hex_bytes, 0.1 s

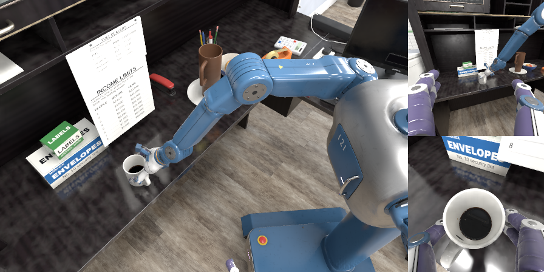R -231 938 566, -67 73 14, 19 -1 98, 70, tips 0 -46 145, 12 40 146, -12 41 147. L 2 682 134, -57 6 82, 82 10 56, 126, tips 0 75 145, 12 -74 147, -12 -74 147. Camera 1000, 1 80 61, 100 -1 0

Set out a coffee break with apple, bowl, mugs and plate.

80080080080080080090C800800800800800800800800800800800800800800800000800800800800800800800800800
